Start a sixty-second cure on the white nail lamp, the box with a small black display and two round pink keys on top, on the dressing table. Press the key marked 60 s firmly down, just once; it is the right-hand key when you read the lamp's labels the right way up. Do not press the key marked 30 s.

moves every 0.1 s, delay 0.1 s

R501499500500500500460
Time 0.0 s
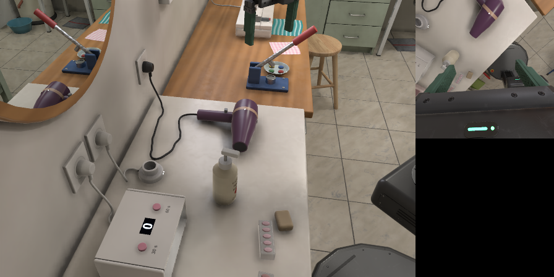C541 R539592439500600500582500558110e621516400

R498500497500500500460
R493501491500499500460
R489501486500498500500
R486500483500497500460
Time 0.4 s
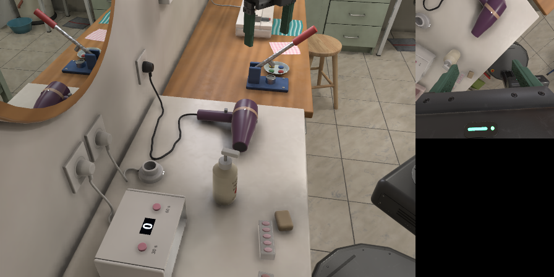C541 R536592436501600500581500558087e620516400

R484501481500497501460
R483502480500496501460
R482503478500495500463
R480504475500494500500
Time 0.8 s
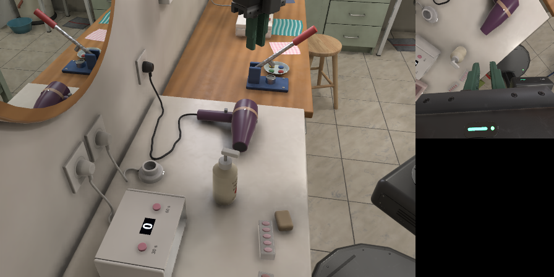C541 R529593428500600500578500563008e616518398

R478506473499493500500
R477506473499492500500
R476507472500492500500
R475508471500492501500
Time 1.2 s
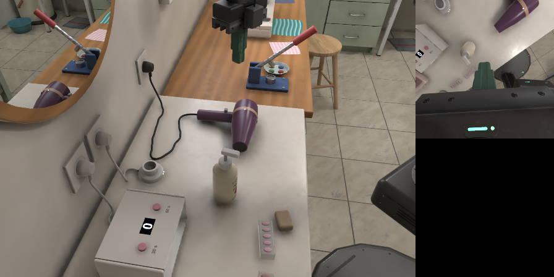C541 R518596416501600500570499571000e608520395

R474510470500491501500
R474511469500491500500
R474513468499491500500
R474515469499491501500
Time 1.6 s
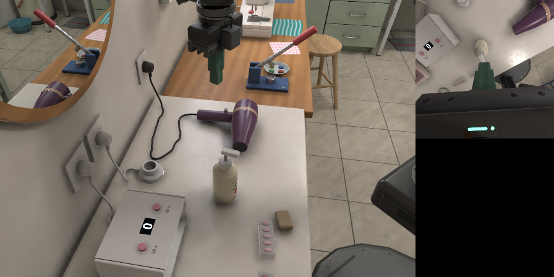C541 R506601402501600500560499580000e598525390

R474517470500491501500
R475518471500490500500
R476519472500490500500
R477520474500491501500
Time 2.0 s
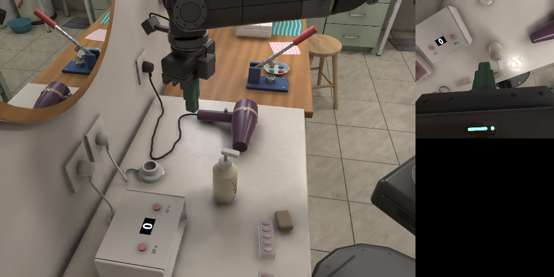C541 R494609389501600500548499588000e587532385

R480521475499491501500
R483521477499491501500
R484522479500492501500
R485522481500492500500
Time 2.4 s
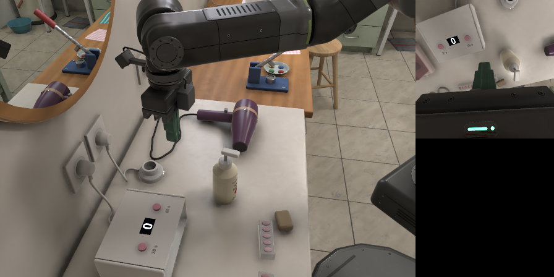C541 R485618378500600500535500594000e577540379

R488523485500492500500
R490524488500493501500
R491523490500494501500
R493521492500495500500
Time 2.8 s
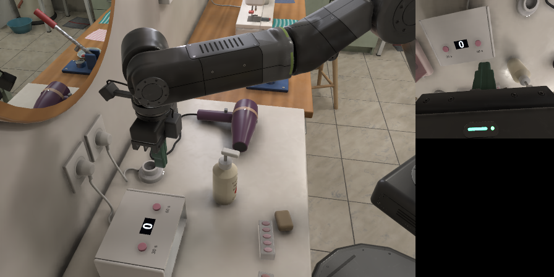C541 R480629371500600500524500597000e571548375

R496519494500496500500
R498518496499496500500
R499517497
R500516499500498500500
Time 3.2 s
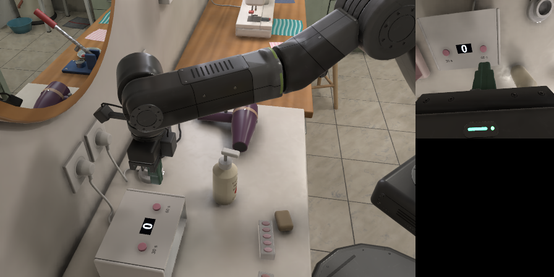C541 R477638369501600500518500598000e567553373

R501511499
hold
hold
hold
hold
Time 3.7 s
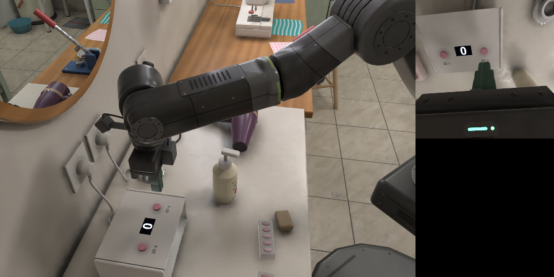C541 R477642368501600500517500599000e565555373

hold
R502498500
hold
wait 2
R500505501
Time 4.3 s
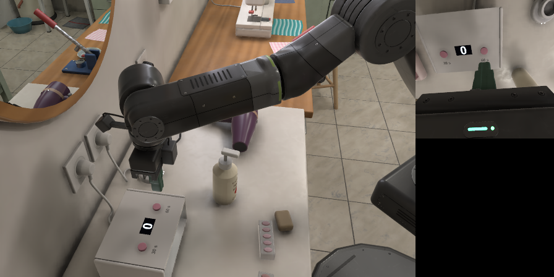C541 R477642368501600500517500599000e566555373

R499510502
R498513502
R497514501
R498515500
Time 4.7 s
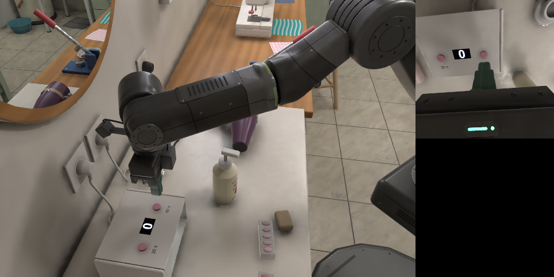C541 R476646369501600500517500599000e564556373

R499515500
R500513500
R501510500
R501507500
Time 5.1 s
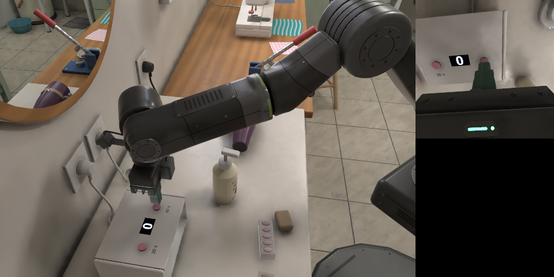C541 R475653369501600500517500599000e562560372

R501505500500500501500
hold
hold
hold
hold
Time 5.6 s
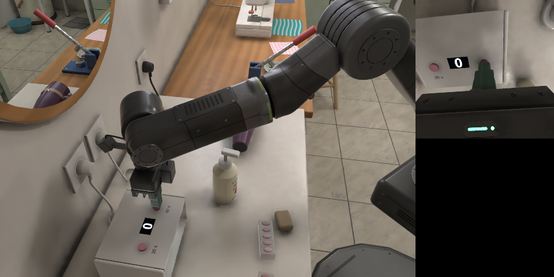C541 R475655369500600500517500599000e561561372

R501501500
R501503500
R501504500
R501503500
R501503500
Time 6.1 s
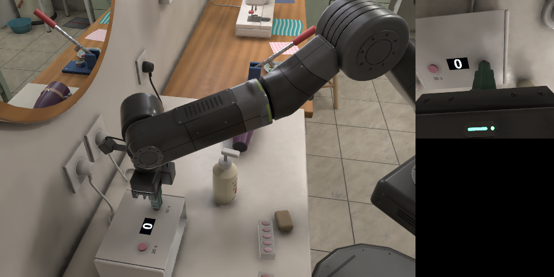C541 R475656369500600500517500599000e561561372

R501503500
R501503500
R501503500
R501503500
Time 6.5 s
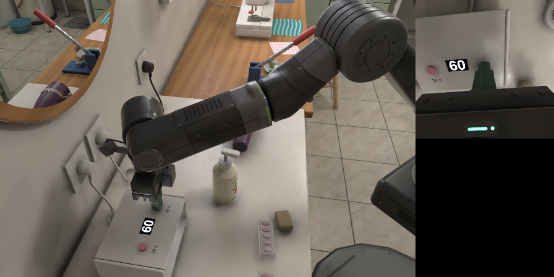C541 R475658369500600500517500599000e561562372

R501504500
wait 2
R501497500
R501489500
R502480500
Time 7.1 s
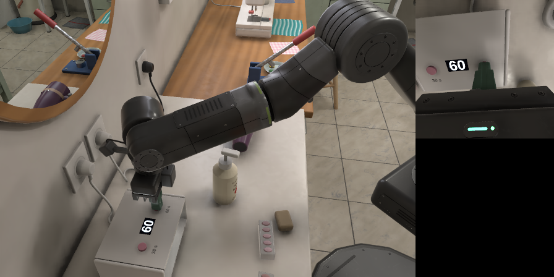C541 R475657369500600500517500599000e561562372

R502476500
R502483500
R501494500
hold
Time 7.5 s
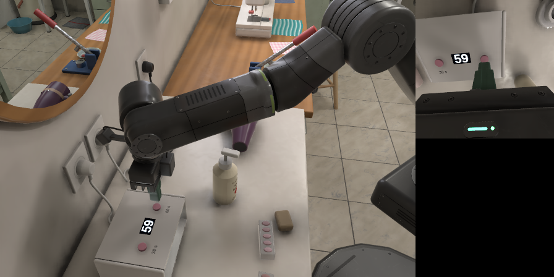C541 R476650369500600500517500599000e563558372

hold
R502486500500500500540
R504472500500500500540
R506465500500500500540
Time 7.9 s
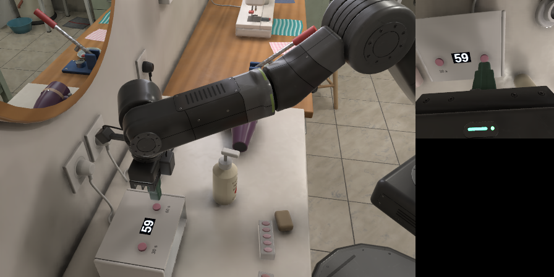C541 R476648369500600500517500599000e563558372

R509465500500500500540
R512465500500500500540
R515466500500500500540
R514469500500500500540
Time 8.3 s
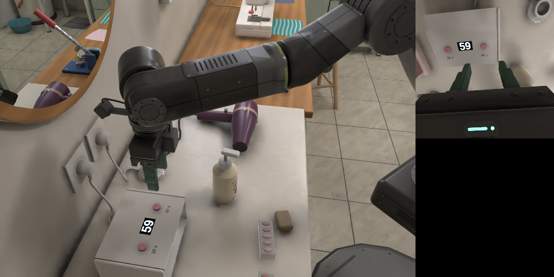C541 R479632369500600500517500599060e569550373

R512474499500500500531
R509481499
R507486500
R504492500
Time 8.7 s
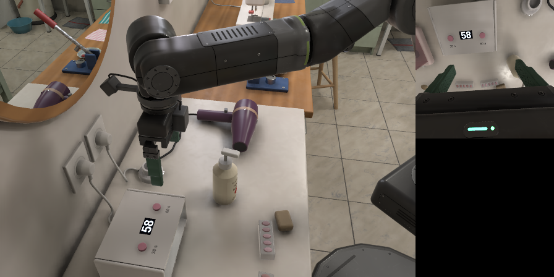C541 R484621368500600500517500599110e575544374

R502497500
hold
hold
hold
hold
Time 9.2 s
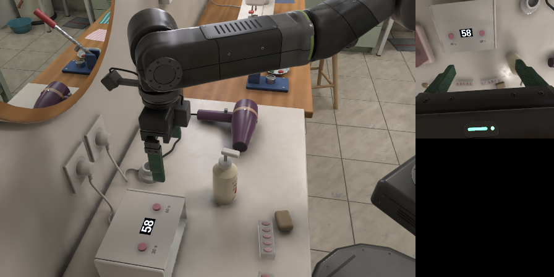C541 R485619368500600500517500599110e576543374

hold
hold
hold
hold
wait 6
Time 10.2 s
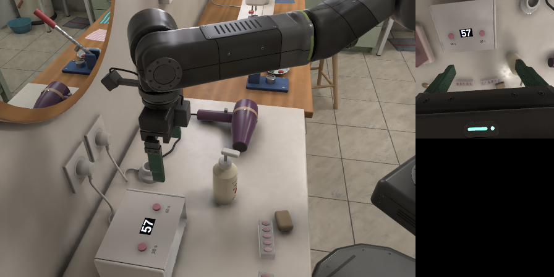C541 R485619368500600500517500599110e576543374

done
